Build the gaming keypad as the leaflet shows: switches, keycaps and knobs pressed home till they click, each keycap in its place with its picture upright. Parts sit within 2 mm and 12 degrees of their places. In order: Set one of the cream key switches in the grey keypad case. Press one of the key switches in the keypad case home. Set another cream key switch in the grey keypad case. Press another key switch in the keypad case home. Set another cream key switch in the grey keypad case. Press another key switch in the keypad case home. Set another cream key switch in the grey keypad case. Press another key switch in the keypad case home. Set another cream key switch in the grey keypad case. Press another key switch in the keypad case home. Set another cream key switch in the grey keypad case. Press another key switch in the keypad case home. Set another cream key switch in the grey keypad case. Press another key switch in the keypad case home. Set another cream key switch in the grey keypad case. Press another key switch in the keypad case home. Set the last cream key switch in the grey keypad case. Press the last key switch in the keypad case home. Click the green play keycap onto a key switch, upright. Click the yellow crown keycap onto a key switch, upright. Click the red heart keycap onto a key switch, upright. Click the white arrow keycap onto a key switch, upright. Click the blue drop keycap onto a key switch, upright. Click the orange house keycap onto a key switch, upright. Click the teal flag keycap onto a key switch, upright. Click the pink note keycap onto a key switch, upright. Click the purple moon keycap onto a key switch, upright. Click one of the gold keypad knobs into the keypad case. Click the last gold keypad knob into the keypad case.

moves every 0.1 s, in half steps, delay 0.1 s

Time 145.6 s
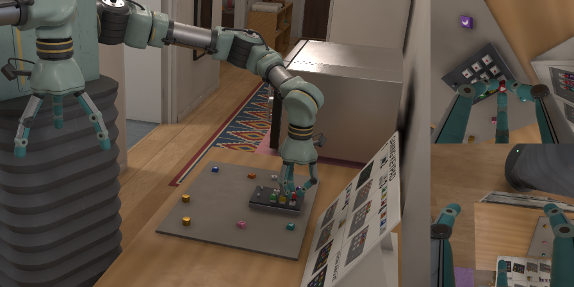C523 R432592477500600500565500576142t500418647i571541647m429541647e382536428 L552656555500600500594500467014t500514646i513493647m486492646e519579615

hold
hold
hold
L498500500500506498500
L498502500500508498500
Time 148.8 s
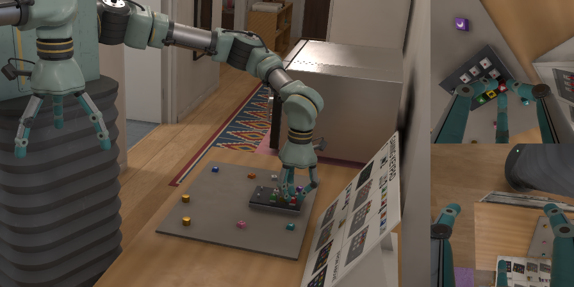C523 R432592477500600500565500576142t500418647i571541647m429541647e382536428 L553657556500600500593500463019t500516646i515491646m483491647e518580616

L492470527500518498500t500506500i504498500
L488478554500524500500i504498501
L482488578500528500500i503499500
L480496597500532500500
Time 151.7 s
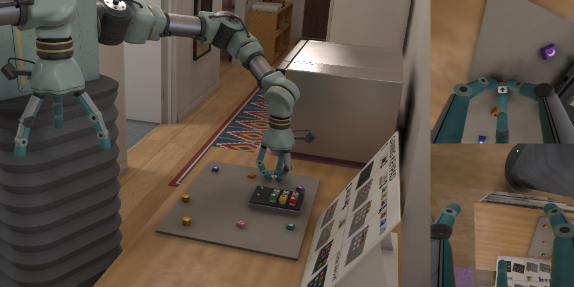C523 R432592477500600500565500576142t500418647i571541647m429541647e382536428 L546666600500600500556500417018t500517646i515491646m485492647e506573648

Lt500496500i496502500m504503500
Lt500499500m501501500
Lt500497499i497502499m504502498
Lt500496498i496502498m505503497
hold
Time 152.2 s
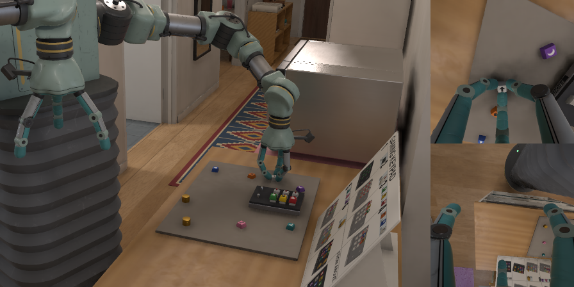C523 R432592477500600500565500576142t500418647i571541647m429541647e382536428 L546666600500600500556500417015t500516647i514492647m487493647e506573648

hold
L498494499i496503498m504502498
L496486499
L496476499500502500500
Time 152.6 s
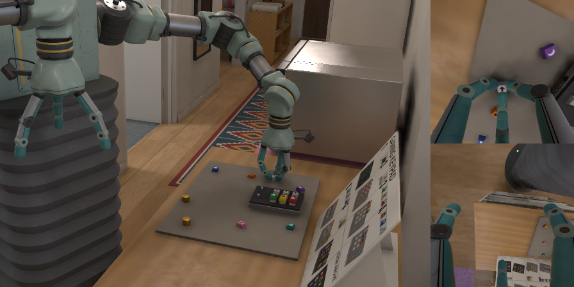C523 R432592477500600500565500576142t500418647i571541647m429541647e382536428 L546666600500600500556500417014t500515647i514492647m487493647e506573648

L498468499500508500500
L498456492500526500500
L500446484500544500500
L504448466500562500500
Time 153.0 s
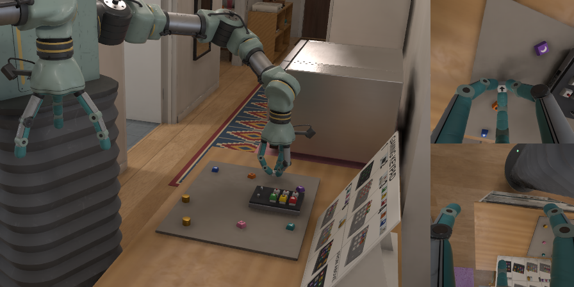C523 R432592477500600500565500576142t500418647i571541647m429541647e382536428 L546660599500600500548500412014t500515647i514492647m487493647e505571649

L509458451500572500500
L510474438500578500500
L513486435500580500500
L513494435500580500500e534502443
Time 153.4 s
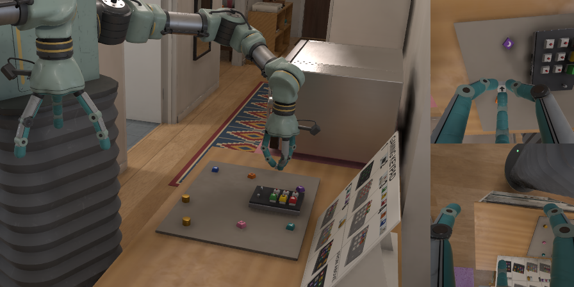C523 R432592477500600500565500576142t500418647i571541647m429541647e382536428 L548653590500600500504500400014t500515647i514492647m487493647e509571643

L515498435500578500500e533504439
L515496435500578498500e531502439
L511494436500580500500
L509496436500580500500
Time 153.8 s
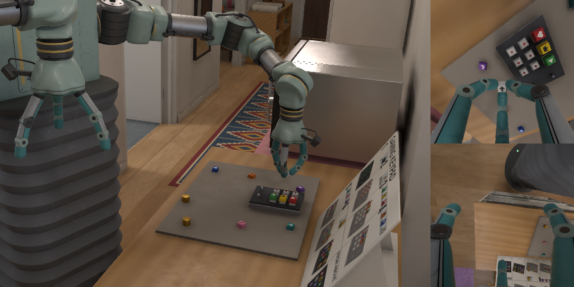C523 R432592477500600500565500576142t500418647i571541647m429541647e382536428 L551653578500600500455500411014t500515647i514492647m487493647e514571633

L509496436500580500500
L510498440500578498500
L509496444500578498500i496504497m504501498
L506500457500572500500
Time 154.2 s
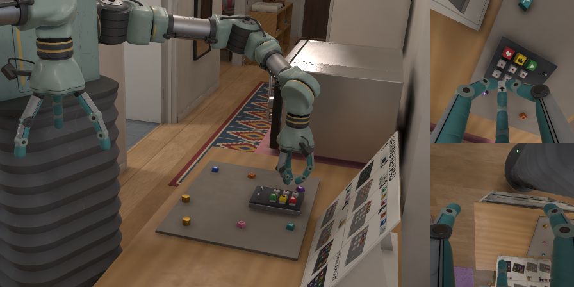C523 R432592477500600500565500576142t500418647i571541647m429541647e382536428 L553653567500600500417500444014t500515647i514492647m487493647e518571623

L503502470500562500500
L501504485500542500500
L497504495500522500500
L496506501500508500500
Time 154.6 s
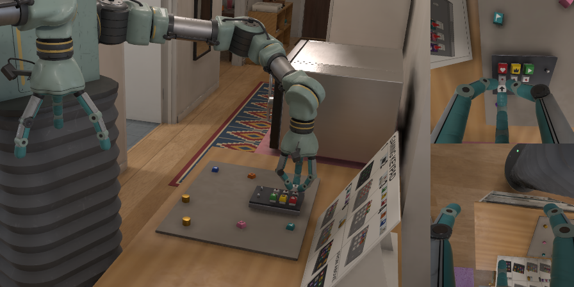C523 R432592477500600500565500576142t500418647i571541647m429541647e382536428 L554654562500600500403500477014t500515647i515492646m488493646e519572618

L496506501
L496506501
hold
L498500499
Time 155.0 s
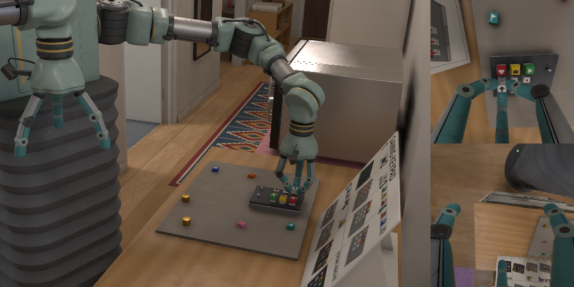C523 R432592477500600500565500576142t500418647i571541647m429541647e382536428 L554656562500600500402500479014t500515647i515492646m488493646e519572618

L498498499i495502498m503501499
hold
hold
L496498501
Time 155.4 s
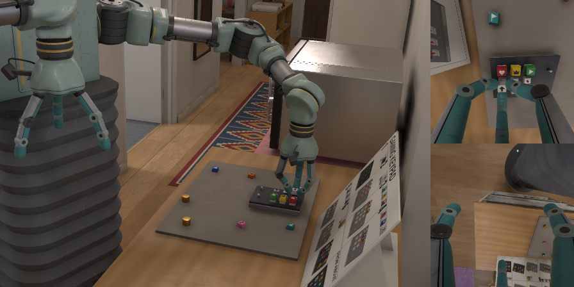C523 R432592477500600500565500576142t500418647i571541647m429541647e382536428 L554656562500600500402500479014t500515646i514492646m488492647e519573618

L494502499500498500500
L494504499
L496506499
L496504501
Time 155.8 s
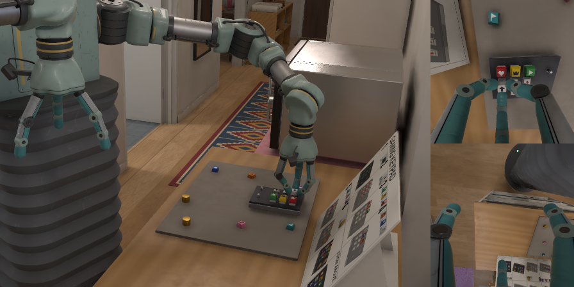C523 R432592477500600500565500576142t500418647i571541647m429541647e382536428 L554657562500600500402500478014t500515646i514492646m488492647e519573618

L496504501
L496504501
hold
L498500499
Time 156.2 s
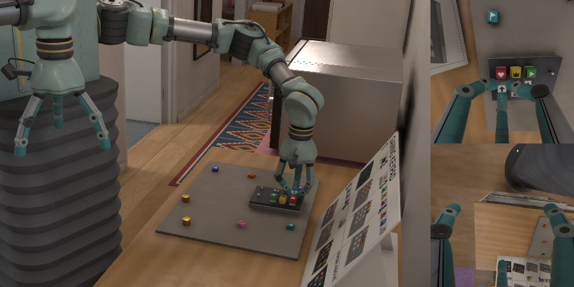C523 R432592477500600500565500576142t500418647i571541647m429541647e382536428 L554658562500600500402500478014t500515646i514492646m488492647e519574618

hold
hold
hold
L498500500499500504500i494504497m504503498
L498504500498500509500t500495498i492505496m506504497
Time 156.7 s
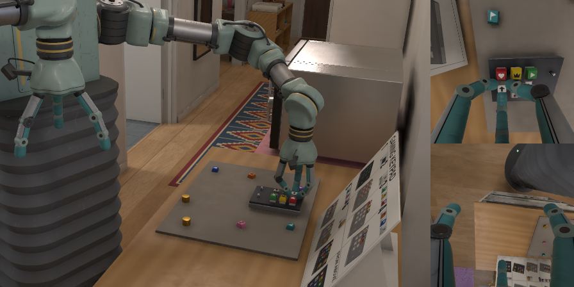C523 R432592477500600500565500576142t500418647i571541647m429541647e382536428 L554659561499600500402500478014t500515646i514492646m488492647e519574617

L498506500497500513500m507504497
L496506501496500511500i492505496
L496504499498500509500t500494497i492506495m508504496
Lt500493497i491507495m509504496
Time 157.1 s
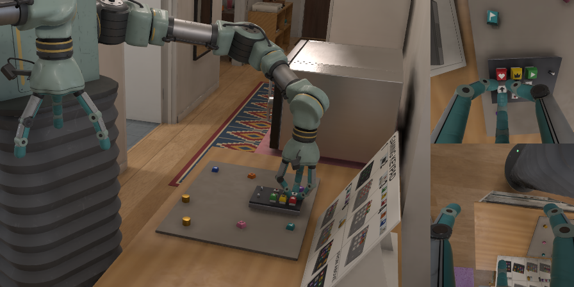C523 R432592477500600500565500576142t500418647i571541647m429541647e382536428 L554660562493600498403492478013t500515646i513492646m488493646e519575616

Lt500492496i490508494m510505495
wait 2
L494500499
L494498499t500494497i493506496m507504496
L494496499t500498499i497502499m503501499
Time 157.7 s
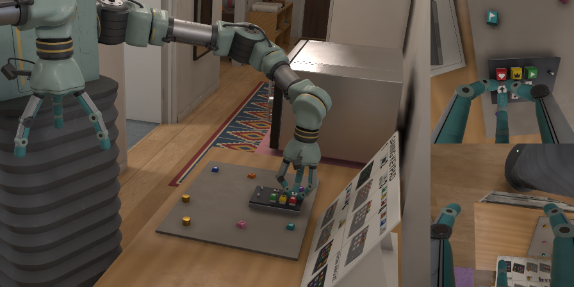C523 R432592477500600500565500576142t500418647i571541647m429541647e382536428 L554660562491600498403491478013t500514646i513492645m488493646e519575615

L494494499500500498500t500501500i501500500m499500500
L494488499502500491500t500502500i502499500m498499500
L494480499504500483500
L494474499503500485500
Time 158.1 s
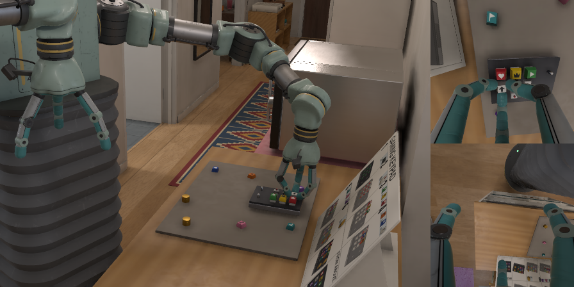C523 R432592477500600500565500576142t500418647i571541647m429541647e382536428 L554659561494600499403494478017t500516646i515491646m486492646e519574617

L494474501502498491500t500504500i503498500m496498500
L488476509501496498500t500506500m495497500
L476476522500492500500i503499500
L455480546500490500500i502499501
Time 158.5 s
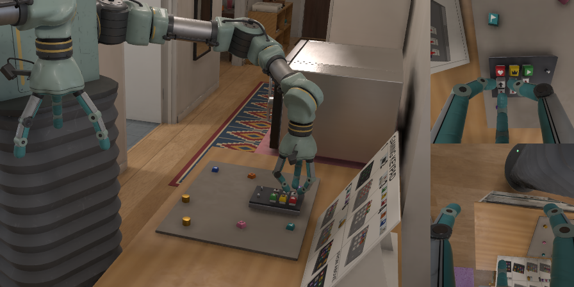C523 R432592477500600500565500576142t500418647i571541647m429541647e382536428 L553655562500600500403500477025t500521646i517489646m483490646e519571621

L435486565500488500500
L420492579500488500500i501500501
L413494583500488500500
L411496583500488500500m499500500
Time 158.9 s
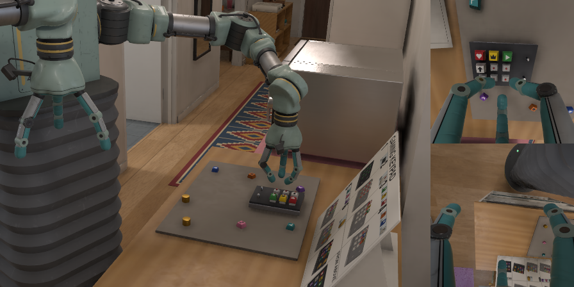C523 R432592477500600500565500576142t500418647i571541647m429541647e382536428 L542653574500600500405500469028t500522646i519489647m481489646e513569637

L412496581500488502500
L412498581500486502500
L412498581500486502500
L410500581500486500500
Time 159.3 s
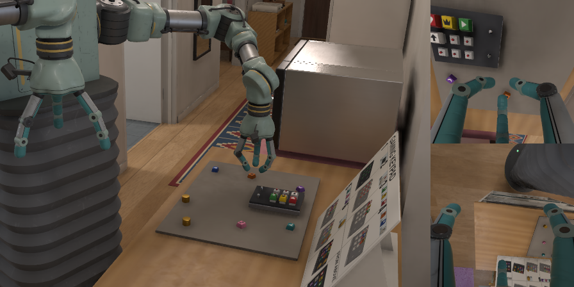C523 R432592477500600500565500576142t500418647i571541647m429541647e382536428 L526653590500600500408500462028t500522646i519489647m480489646e503567653

L410500581500488500500
L414508580500488500500
L421516574500488502500
L438526558500488502500
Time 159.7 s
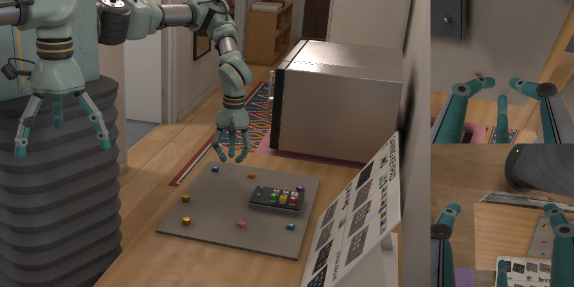C523 R432592477500600500565500576142t500418647i571541647m429541647e382536428 L510654605501600500411500454028t500522646i519489647m480489646e491562666

L456530539500490500500
L476528518500494500500
L487522507500496500500
hold
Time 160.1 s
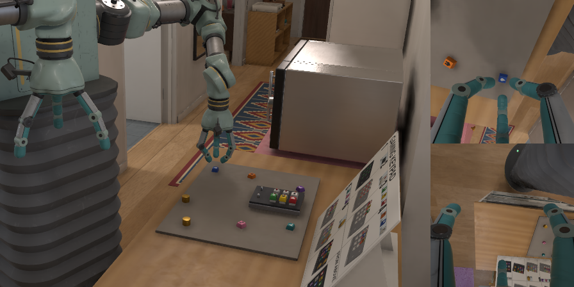C523 R432592477500600500565500576142t500418647i571541647m429541647e382536428 L503659611500600500414500450028t500522646i519489647m480489646e488561668

hold
hold
L496506499500496500500
L495516497500492500500
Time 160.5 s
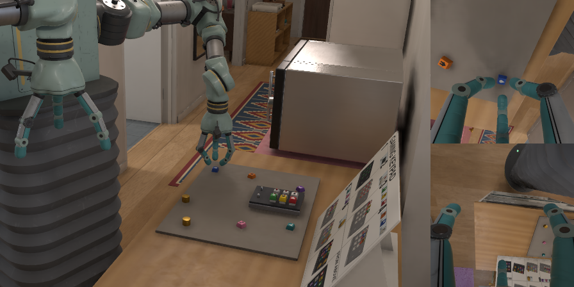C523 R432592477500600500565500576142t500418647i571541647m429541647e382536428 L503661612500600500414500449028t500522646i519489647m480489646e489562668

L497522495500492500500
L497520495t500498501i499501500m502501501
L498514499t500498499i495503498m504502499
L498510500t500499500i499501500m502501500
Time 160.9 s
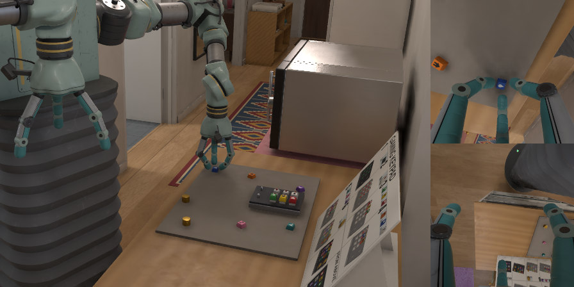C523 R432592477500600500565500576142t500418647i571541647m429541647e382536428 L502665611500600500416500445027t500521647i519489647m481489647e491563666

L498504500
hold
hold
Lt500497500i496502500m503501500
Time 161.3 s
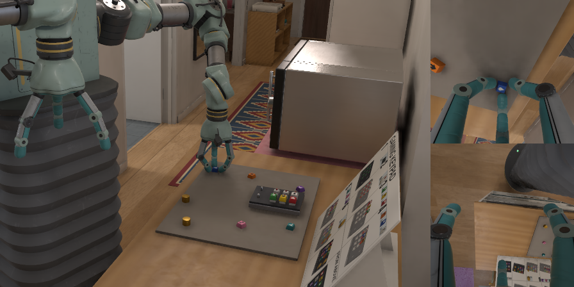C523 R432592477500600500565500576142t500418647i571541647m429541647e382536428 L503666611500600500416500445025t500521646i518490647m483490646e491564665

Lt500496500m504502500
L498498500t500496500i495502500m504502500
Lt500496500i495503500m504502500
Lt500496500i495503500m504502500
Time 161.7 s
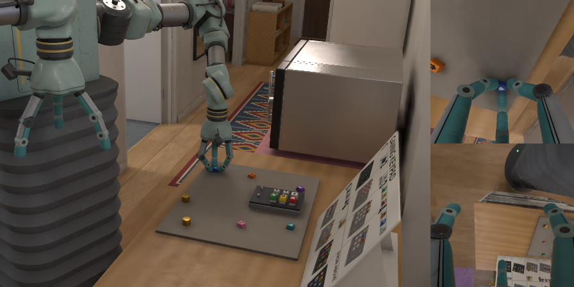C523 R432592477500600500565500576142t500418647i571541647m429541647e382536428 L503666611500600500416500445016t500517646i513492647m486492647e491564665

Lt500499500i498501499m502501499
Lt500497499i496503497m504502498
Lt500497498
hold
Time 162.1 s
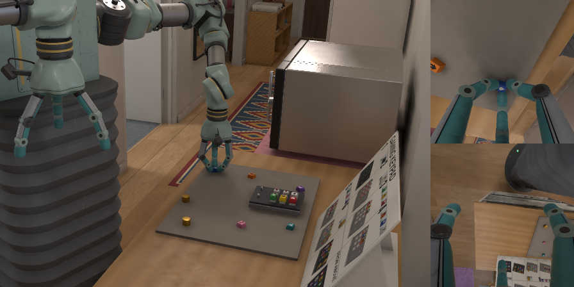C523 R432592477500600500565500576142t500418647i571541647m429541647e382536428 L503666611500600500416500445014t500516647i513493647m487492647e491564665

Li496502498
hold
hold
L496492499
L498486499
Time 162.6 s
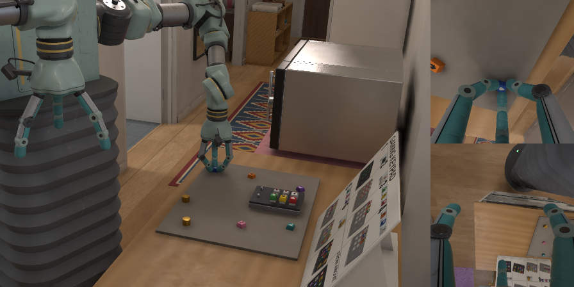C523 R432592477500600500565500576142t500418647i571541647m429541647e382536428 L503666611500600500416500445014t500516646i512493647m487492647e491564665

L498476499500498500500
L498468499500494500500
L506454490500480500500
L520444479500466500500
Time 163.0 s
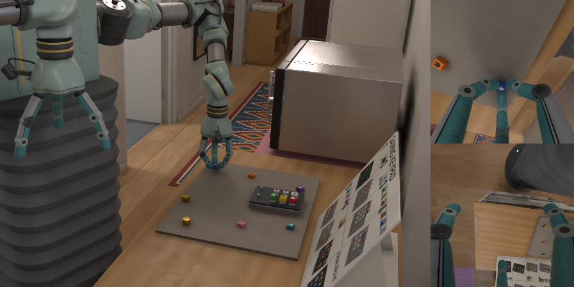C523 R432592477500600500565500576142t500418647i571541647m429541647e382536428 L503662611500600500418500443014t500516646i512493647m487492647e489562667

L539446458500450500500
L555456439500444500500
L567476426500440500500m503503498
L570490422500438500500
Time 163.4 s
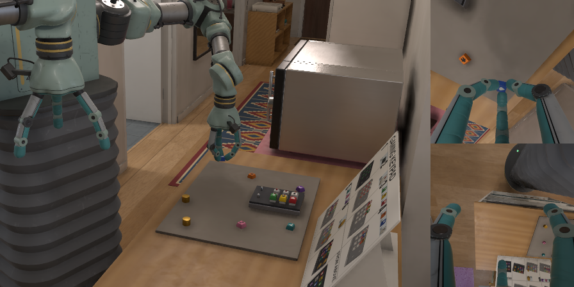C523 R432592477500600500565500576142t500418647i571541647m429541647e382536428 L511653602500600499439499421014t500516646i512493647m487492647e495564662

L571498419502438500500e570520424
L571498419501438498500
L574494421501440498500
L572496423500438498500
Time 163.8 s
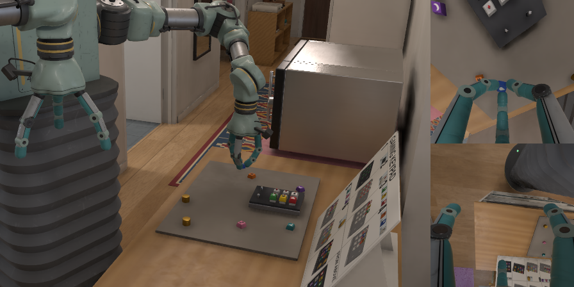C523 R432592477500600500565500576142t500418647i571541647m429541647e382536428 L524653588500600500475500403014t500516646i512493647m487493646e506567648

L576496422500438498500
L576498422500438500500
L574498423500440500500
L567498428500440498500i497503498
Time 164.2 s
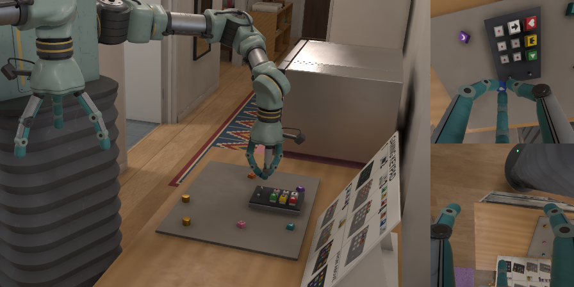C523 R432592477500600500565500576142t500418647i571541647m429541647e382536428 L539653573499600500515500401014t500516646i512493647m487493646e515571632

L551500445500446498500
L532502463500452498500
L512504483500468498500
L502504493500482498500
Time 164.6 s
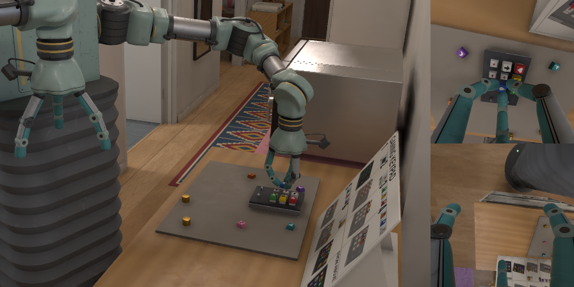C523 R432592477500600500565500576142t500418647i571541647m429541647e382536428 L548654564499600500544500410014t500516646i512493646m487493646e517573624

L498506500
L498506500
L496506501
L496504499
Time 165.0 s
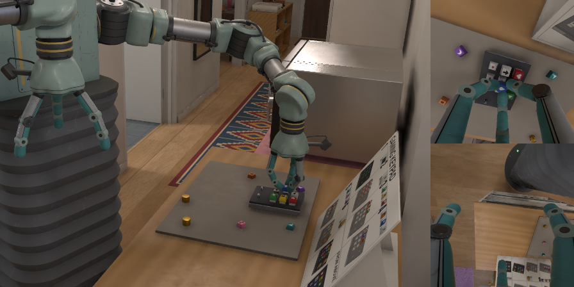C523 R432592477500600500565500576142t500418647i571541647m429541647e382536428 L549655563500600500551500414014t500516646i512493646m487493646e518574623

L496502501
hold
hold
hold
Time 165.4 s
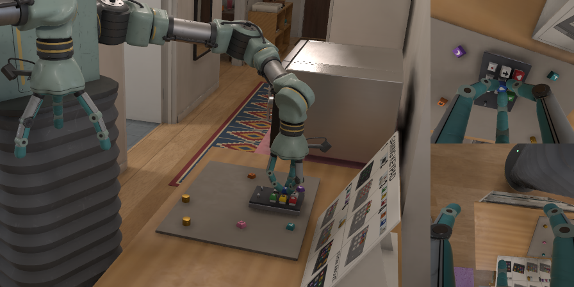C523 R432592477500600500565500576142t500418647i571541647m429541647e382536428 L549656563500600500551500414014t500516646i512493646m487493646e518575623

hold
L498500500500502500500
L498504500500504500500
L496506499
L496506499i498502499
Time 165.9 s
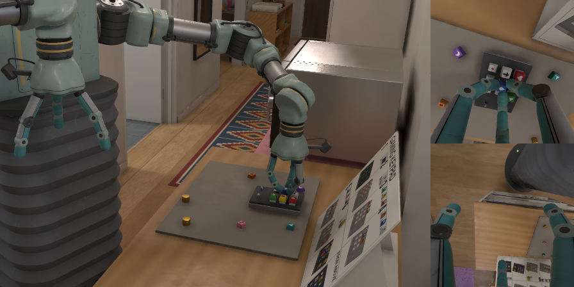C523 R432592477500600500565500576142t500418647i571541647m429541647e382536428 L549657563500600500549500413014t500516646i512493646m487493646e518575623

L496504499
L498504500
hold
L496500501
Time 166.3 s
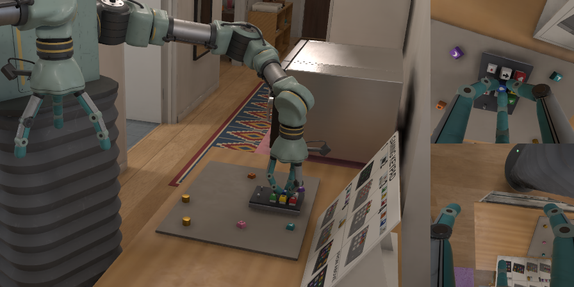C523 R432592477500600500565500576142t500418647i571541647m429541647e382536428 L548659563500600500549500413014t500516646i513493647m487493646e517576622

hold
hold
hold
L496500501495500497500t500496498i496503498m504502498
L496504501490500494500t500494497i494504497m506503497
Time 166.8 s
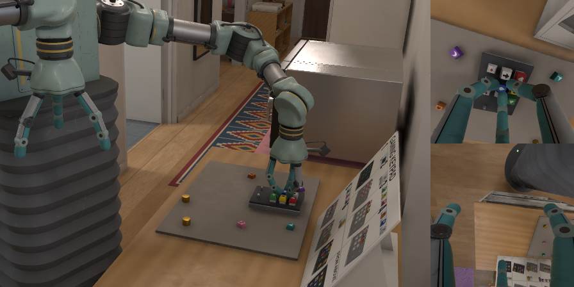C523 R432592477500600500565500576142t500418647i571541647m429541647e382536428 L548659563500600499549499413014t500516646i513493647m487493646e517576623

L497506503488500493500m507504497
L497506503490500494500i493505496m507505496
L496504501493500496500t500494497i492506496m508506496
Lt500492496i492506495m509506495
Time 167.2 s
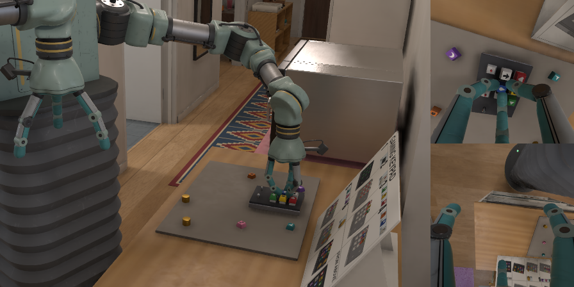C523 R432592477500600500565500576142t500418647i571541647m429541647e382536428 L548660563504600493549492413013t500516646i512493646m488493646e516577627

Li491506495
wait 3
L498500499t500494498i493504497m506505497
L498498499t500498499i498502499m502502499
L498496499502500501500t500501500i501500500m499500500
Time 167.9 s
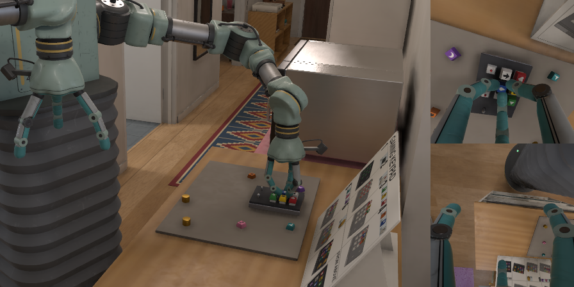C523 R432592477500600500565500576142t500418647i571541647m429541647e382536428 L548659563504600492549491413013t500516646i512493646m488493646e516577627

L500490498509500504500m499499500
L499484496514500509500
L500476498514500507500
L498472500t500504500i503498500m497499500
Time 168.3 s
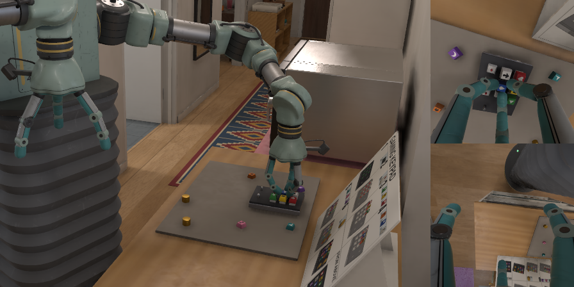C523 R432592477500600500565500576142t500418647i571541647m429541647e382536428 L549658563500600499549499413016t500517646i513493646m487492646e517576623

L490472511i505496500m495497500
L483472525500498500500t500504501i505496501
L473480550500494500500i504497501m496498501
L463488569500494500500
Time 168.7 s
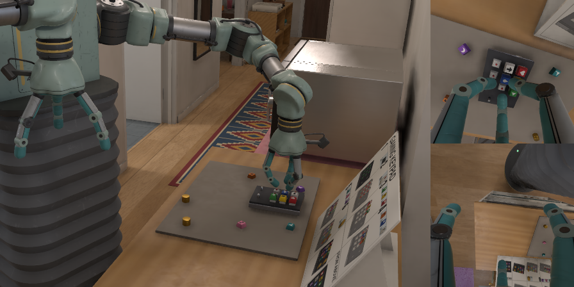C523 R432592477500600500565500576142t500418647i571541647m429541647e382536428 L546653567500600500550500414026t500521647i518489647m482490646e516573628

L455496585500494500500t500501500
L450498590500494500500
L451498594500492500500
L452498594500494500500
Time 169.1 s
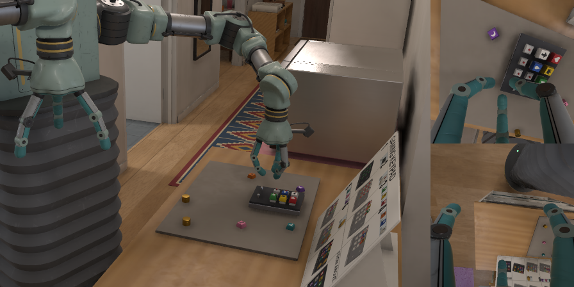C523 R432592477500600500565500576142t500418647i571541647m429541647e382536428 L538653583501600500554500416028t500522647i519489647m481489647e509570644

L454506591500494502500
L456514583500494502500
L464524564500494500500
L474528545500494500500
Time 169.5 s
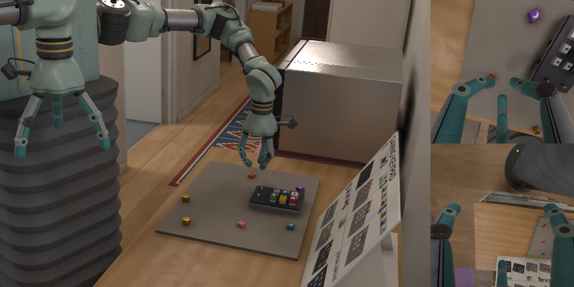C523 R432592477500600500565500576142t500418647i571541647m429541647e382536428 L531656599500600500557500418028t500522647i519489647m481489647e501567656

L483528525
L492522510
L497512503
hold
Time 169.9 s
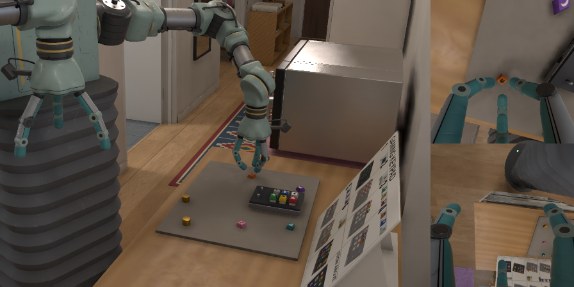C523 R432592477500600500565500576142t500418647i571541647m429541647e382536428 L529661602500600500559500419028t500522647i519489647m481489647e500568657

hold
hold
L496506501
L496514501500498500500
L496520499
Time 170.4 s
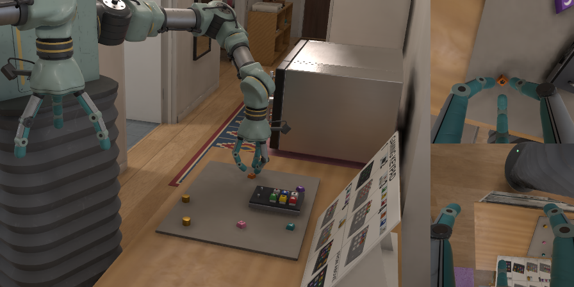C523 R432592477500600500565500576142t500418647i571541647m429541647e382536428 L529662602500600500559500419028t500522647i519489647m481489647e500568656

L496518499i499501500m501500500
L496514499t500497499i495503498m505503498
L498508500t500498500i499501500m501501500
L498504500t500497499i496502498m504502498
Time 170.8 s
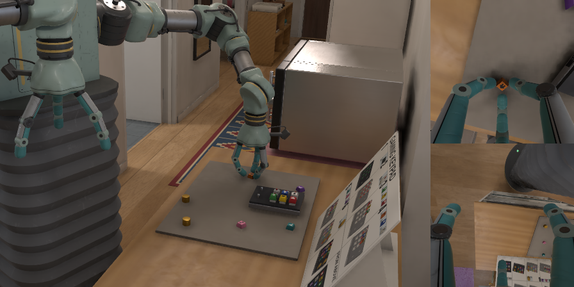C523 R432592477500600500565500576142t500418647i571541647m429541647e382536428 L529666602500600500559500420023t500521646i516491646m484491646e501569655

Lt500500501i501499501m499499501
hold
Lt500497501i498501501m501501501
Lt500495500i496502500m504502500
Lt500494500i496503500
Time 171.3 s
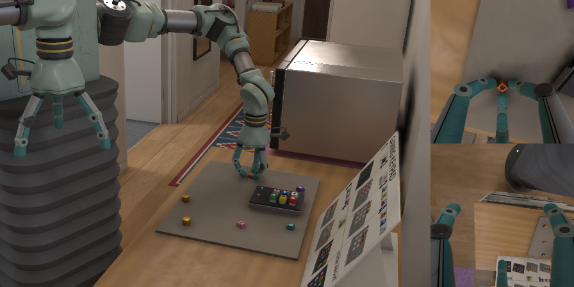C523 R432592477500600500565500576142t500418647i571541647m429541647e382536428 L529666602500600500559500420021t500519647i516491647m484491647e501569655

Lt500494500i496503500m504502500
Lt500498499i499501499m501501499
Lt500497497i495503497m504503497
hold
